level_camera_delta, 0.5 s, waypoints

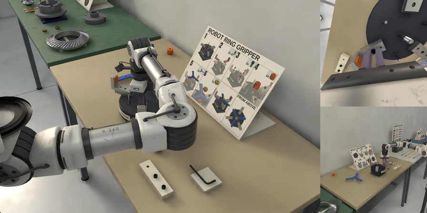R -59 669 886, 1 100 0, 24 -1 97, 12. Base. Camera 796, 0 61 80, 100 -1 0

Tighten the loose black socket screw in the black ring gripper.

R500500500501582501488 B500500500
